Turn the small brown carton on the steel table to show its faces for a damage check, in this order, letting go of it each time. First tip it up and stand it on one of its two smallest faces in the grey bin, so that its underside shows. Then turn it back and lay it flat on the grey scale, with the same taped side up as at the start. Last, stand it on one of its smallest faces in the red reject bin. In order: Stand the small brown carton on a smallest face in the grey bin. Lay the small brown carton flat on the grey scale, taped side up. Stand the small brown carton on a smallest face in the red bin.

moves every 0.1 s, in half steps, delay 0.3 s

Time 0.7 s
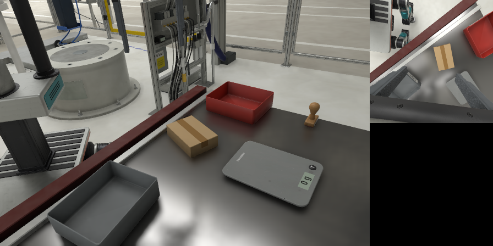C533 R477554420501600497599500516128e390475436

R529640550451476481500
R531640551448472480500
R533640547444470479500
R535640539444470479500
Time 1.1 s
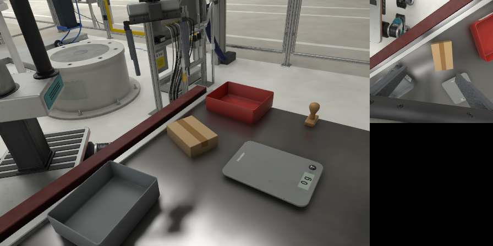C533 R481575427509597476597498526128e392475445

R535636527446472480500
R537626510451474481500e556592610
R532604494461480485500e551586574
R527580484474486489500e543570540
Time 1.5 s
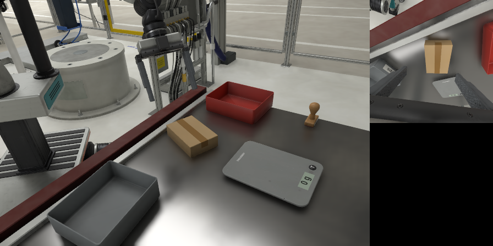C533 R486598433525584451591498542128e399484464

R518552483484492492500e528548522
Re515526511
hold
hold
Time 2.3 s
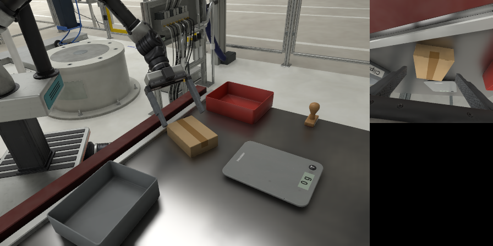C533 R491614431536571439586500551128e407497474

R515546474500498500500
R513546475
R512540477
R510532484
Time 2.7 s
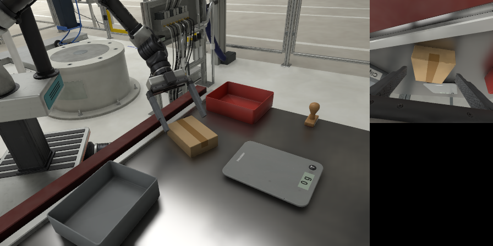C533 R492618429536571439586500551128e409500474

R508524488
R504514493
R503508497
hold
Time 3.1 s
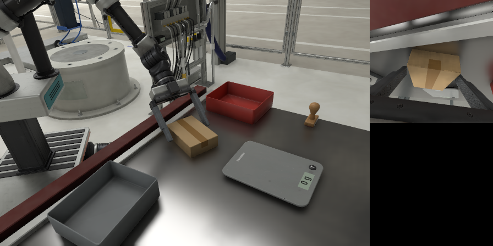C533 R494625426536571439586500551128e413506473

R500502500500500500460
R500500500500500500460
R500500500500500500460
hold
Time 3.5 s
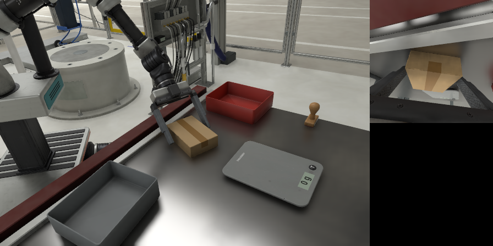C533 R495626425536571439586500551128e414508473

hold
R500500500500500500460
R500500500500500500460
R500500500500500500490
R500498500500500500490
R500486500500500500490
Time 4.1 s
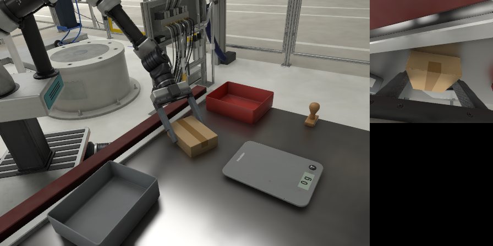C533 R495626425536570439586500552098e414508473

R500470500
R500450500
R500440500
R500442500
R499452497
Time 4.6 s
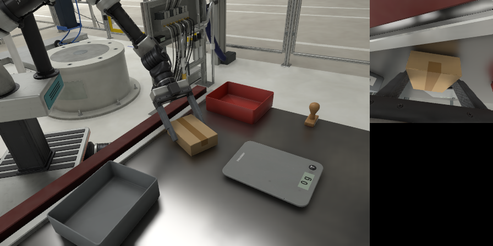C533 R495624425536571439586500552098e413506473

R500470500
hold
R500494500
hold
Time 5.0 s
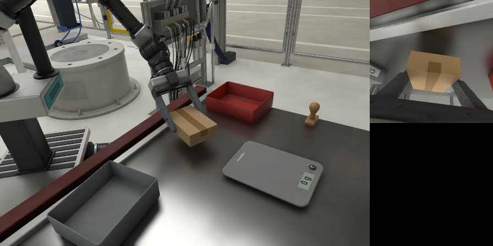C533 R495615425536571439586500552098e410499471

hold
hold
R490488486497494503500
R477476467495486509500
R459456442487474519500
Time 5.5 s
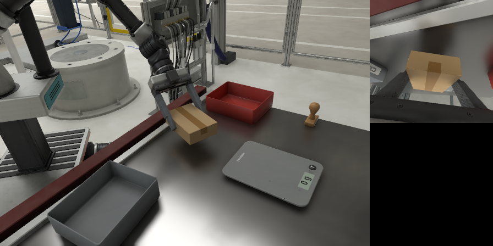C533 R495614425536571439586500551098e410499470

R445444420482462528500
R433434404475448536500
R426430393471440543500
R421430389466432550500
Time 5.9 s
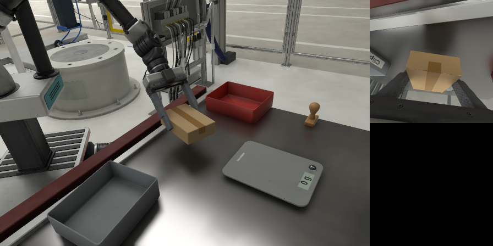C533 R490609417538571440578510562098e405492467

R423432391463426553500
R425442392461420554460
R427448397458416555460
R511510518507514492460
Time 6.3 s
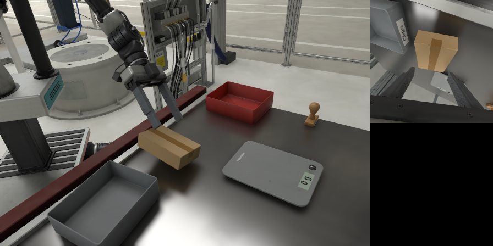C533 R478597400542570443545539581088e395479459

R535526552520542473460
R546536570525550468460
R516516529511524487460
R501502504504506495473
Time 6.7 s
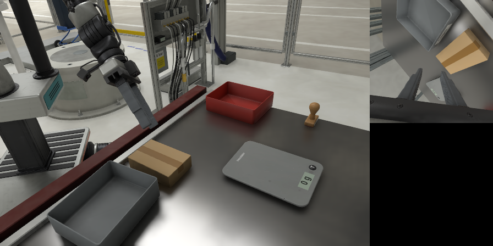C533 R473592391545570445521552583048e389474453

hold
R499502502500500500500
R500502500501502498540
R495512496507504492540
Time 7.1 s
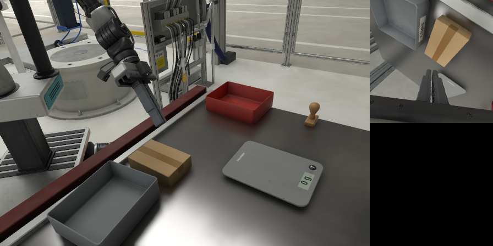C533 R477596398543570443538543582000e394478457

R489524490514508484540
R480538485524514474540e504500457
R476544483532520467540e501496416
R477546486538522462540
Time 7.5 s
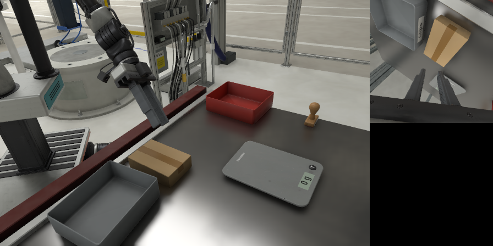C533 R476597397544570444541539582050e394478457

R482544492540520463538
R491538497534516469500e492506387
R496530501527512477500e495510410
R499518502
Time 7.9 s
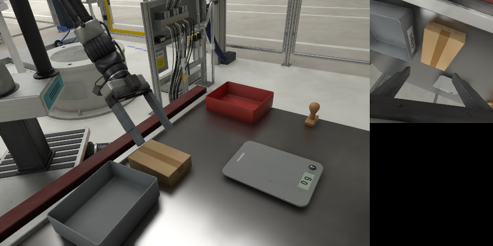C533 R472605394552571452556515582128e395478442

R501510503508502494500
R500504500503500497500
hold
hold
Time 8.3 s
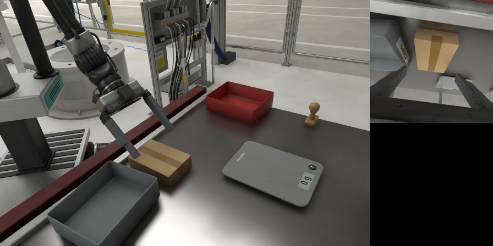C533 R472609394556571457561499579128e394479431

hold
R499502502
R490514509
R482530517e509516473
R480554516499498502500e519536449
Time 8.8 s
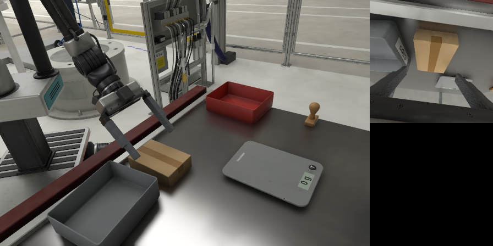C533 R472609394557571458561499579128e394479430

R487570508497496503500e528554429
R500572500e531562426
R511562493e527560433
R516546489e519548445
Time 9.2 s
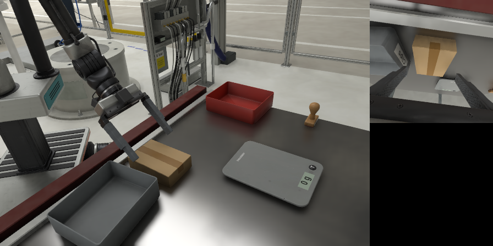C533 R469613396557571458561499580128e395481427

R515534488e512538458
R509520492
hold
hold
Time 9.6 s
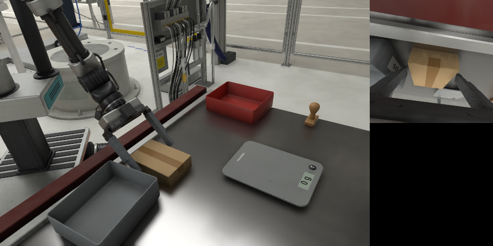C533 R470624395556571458559501580128e401492415

R502500501501500498460
R500500500500500500460
R500500500500500500460
R500500500500500500460
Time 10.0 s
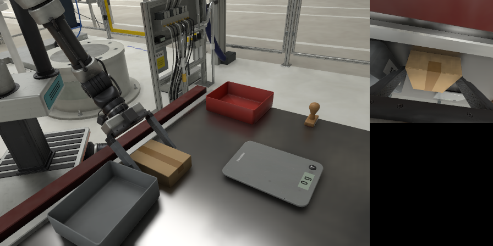C533 R471626395557571458559501581128e401494413

R500500500500500500490
R500500500500500500490
R500498500500500500490
R500486500e488492492
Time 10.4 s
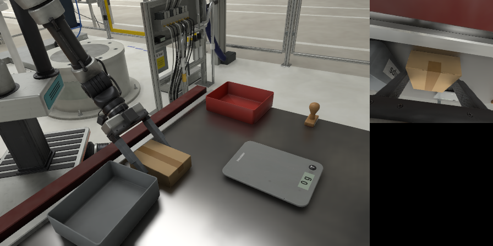C533 R471626395557571458559500580098e401494413

R500470500e477482486
R501450498
R500440500
R500442500
R500452500
R502470501
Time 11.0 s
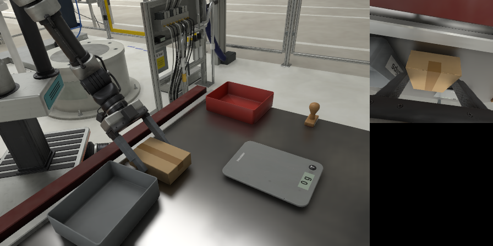C533 R471621395556571458559500580098e397489412

hold
hold
hold
hold
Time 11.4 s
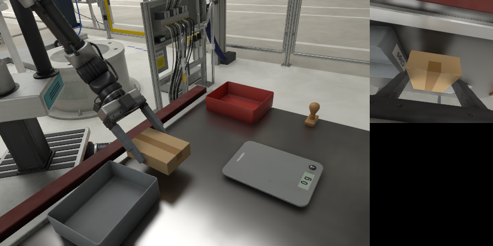C533 R471614394556571458560500580098e393485414

R492478491495494503500
R486456478489486507500
R474424459478472516500e441438531
R466404444466456525500e424426544
R458394431453442533500e412422553
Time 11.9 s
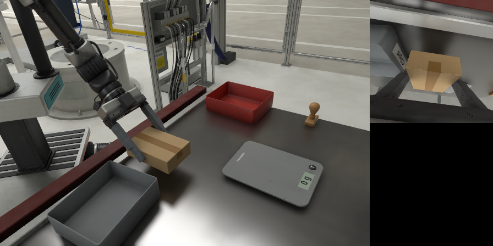C533 R471613394557571458558502581098e391483415

R452394425445430538500e413432551
R452406425437422542500e420446538
R452422429434418545500e427460517
R457442435431418546500e434474495
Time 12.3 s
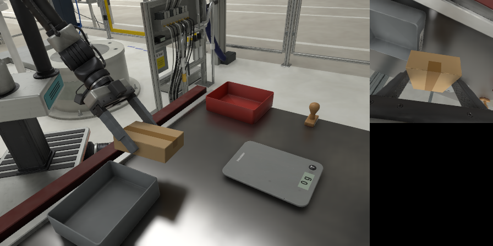C533 R466598385557571459534525591098e378471422

R460456438431416546500e441484480
R464470444430416546500e449492470
R467480447430414544500e455498466
R472492452430414544500e461502459
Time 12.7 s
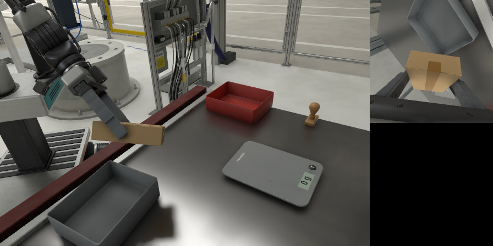C533 R459587375558571460488556582098e369466423

R473502455430414544500e464508452
R476512460430416544500e467514442
R477520463430416544500e466520433
R479530468431416542500e467526428
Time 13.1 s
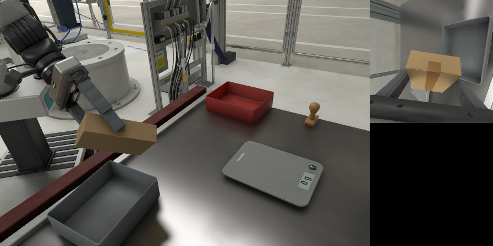C533 R453583365559570461437571531098e360465416

R482538471431414542500e469534422
R486550474431414542500e473542417
R486558478431416542500e476550414
R487564481437424538500e479558413
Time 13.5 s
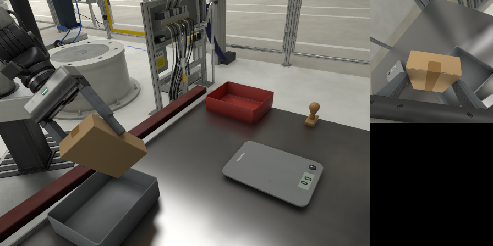C533 R449587359560570462420553471098e355469405

R490568486445434532500e482562416
R492564491463454521500e484562423
R495558496479474512500e487560432
R496548499e489552446
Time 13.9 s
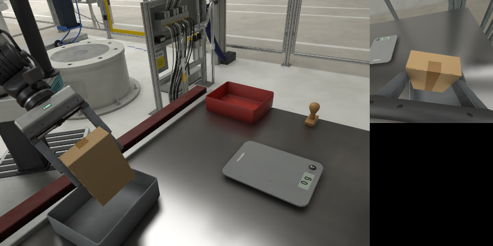C533 R448595356561570463434520427098e353475395

R498536499e491542459
R500522500e494528475
hold
hold
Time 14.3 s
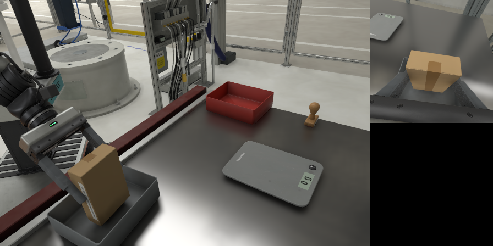C533 R447606355562570464449501414098e350486382

hold
hold
R500498500500500500530
Re493504496
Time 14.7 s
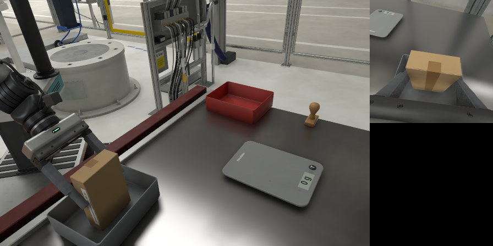C533 R447608355562570464449500414098e350488380

R500498500
R497498501e484506490
R487490508e472500495
R471480518e456492500
R452466528499500502500e437480510
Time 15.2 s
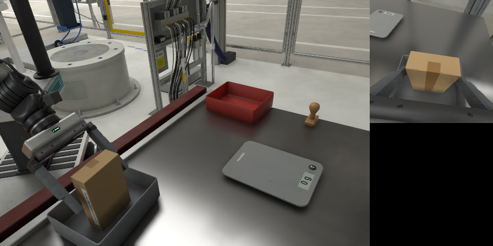C533 R447608354562570464449500414128e349488380

R442458535e424474519
R445460532e426478519
R455470527e436486514
R473482516e459492507
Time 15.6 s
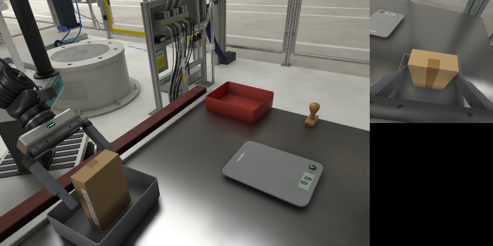C533 R443605357562570464449500414128e343487380

Re480496504
hold
hold
hold
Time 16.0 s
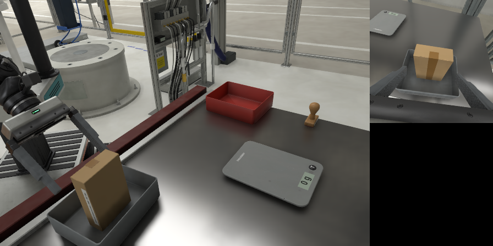C533 R435599361561570464449500414128e332484382

R513508494
R526518486
R542530476
R548536472
R547536474
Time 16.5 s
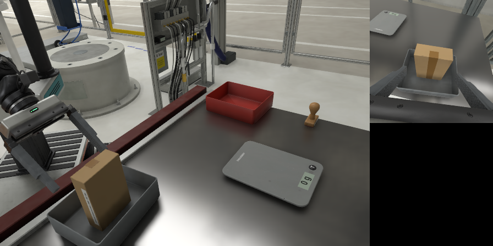C533 R435600361561570464449500414128e333485381

R539532477
R532524481
R523516487500502500500
R514510490
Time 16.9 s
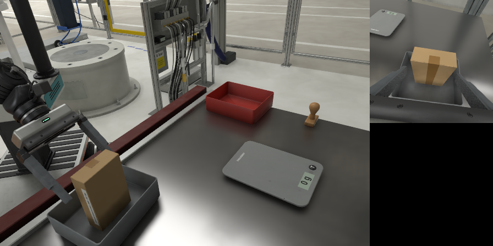C533 R442605357561570464449500414128e339490377

hold
hold
R500500500500500500460
R500500500500500500460
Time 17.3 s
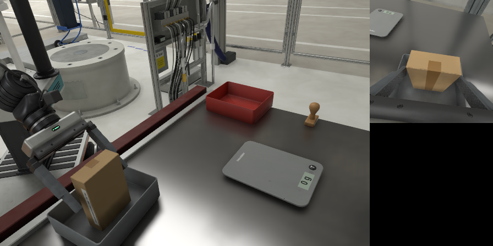C533 R447608355561571464449500414128e343494374

R500500500500500500460
R500500500500500500460
R500498500500500500490
R500486500500500500490
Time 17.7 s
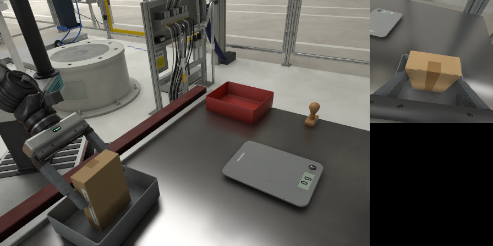C533 R447608355561571464449500414098e343494374

R500472500500500500490
R502448501
R500434500
R500426500
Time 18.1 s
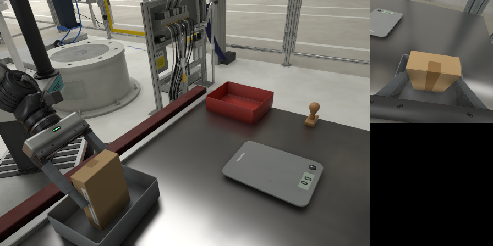C533 R447607355561571464449500414098e343493375

R499426502
R501438503
R502454501
R500472500
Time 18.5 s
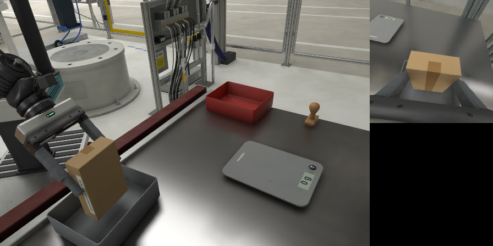C533 R447596355561571464449500414098e342483384

hold
R500494500
hold
hold
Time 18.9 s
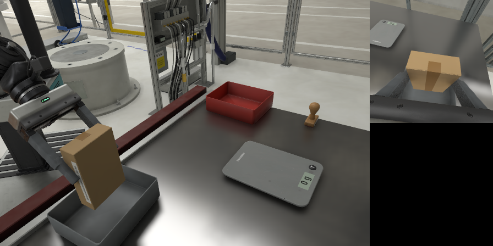C533 R447590355561571464449500414098e342477390

hold
R519490506503504497500
R540482513508510494500
R575474523516520489500
R599472531525528483500
R624474538535540478500
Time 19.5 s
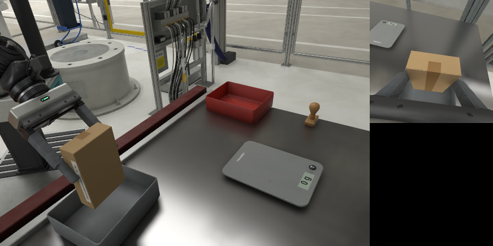C533 R447590355561571464448500414098e342477390

R640482543542548474500
R648488548550556471500e595552475
R648498548555560468500
R647506547558566465500
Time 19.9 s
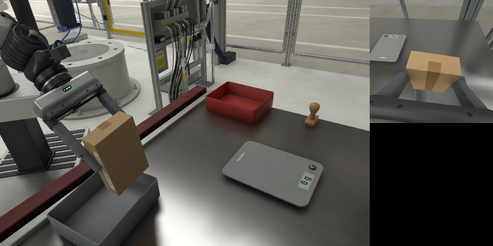C533 R464586360561571464435518426098e356479392

R643512546562570462500
R637518544564572460500
R629522542567574459500
R623528537567576459500e592598495
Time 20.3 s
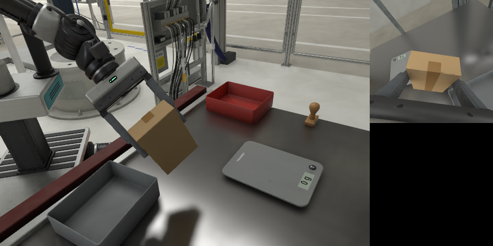C533 R488586368561571465421549462098e373490387

R617532535568578460500
R607536532568578460500
R600540530568578460500
R590544526568578460500
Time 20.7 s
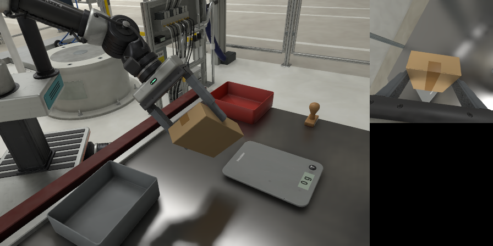C533 R510590375561571465430569518098e388506386

R584546526571578459500
R575550521571578459500e561590527
R569552519571578459500e554588529
R562558517570578460500e547588531
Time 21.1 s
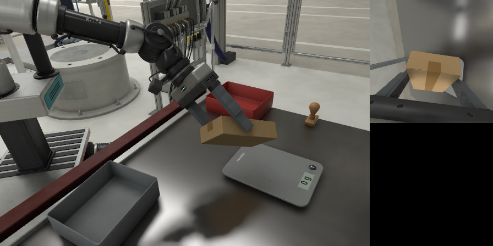C533 R526597380561572466464563569098e401520390

R552562514568576462500
R541564510560570465500
R532564506550558471500
R522558503534538480500
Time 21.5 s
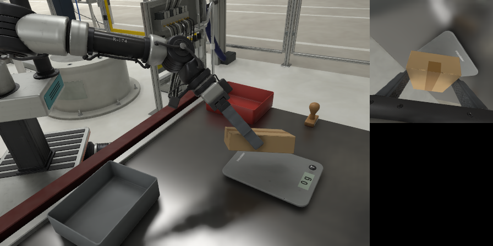C533 R537606384562572468512531594098e409534396

R514552503
R506542500
R502532501501502498500
R500518500
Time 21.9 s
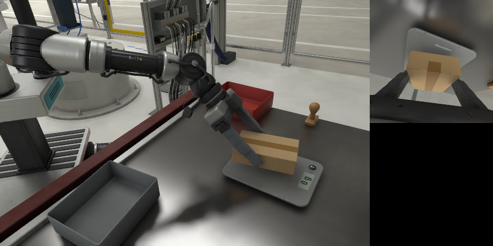C533 R542617385562572468544502590098e413544400

hold
hold
hold
R500502500500500500530
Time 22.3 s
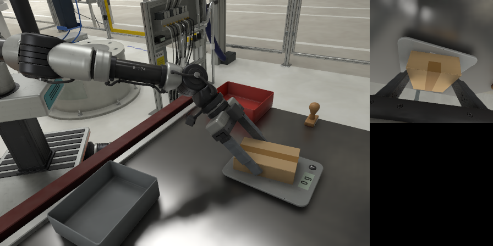C533 R543622385563571468545500589098e414546401

hold
R501500498
R498496499
R490482503
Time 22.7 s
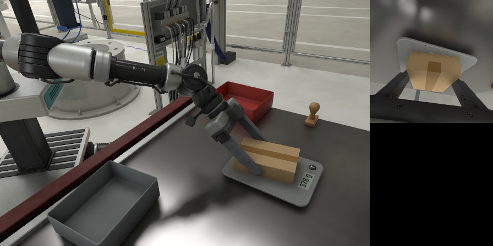C533 R543622385563571468545500589117e414546401

R482466509e486468478
R472444514e475454466
R465432518
R466434518
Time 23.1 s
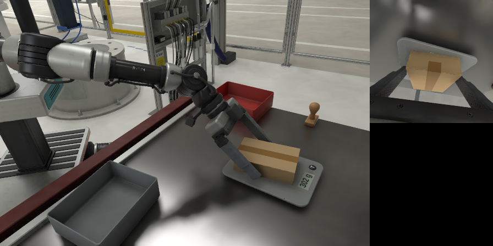C533 R543621385563571468545500589128e414546401

R471446516
R482468509
hold
hold
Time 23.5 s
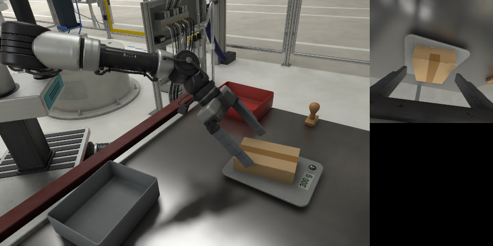C533 R538611388563571468545500589128e409537395

hold
hold
R510514497
R517530493
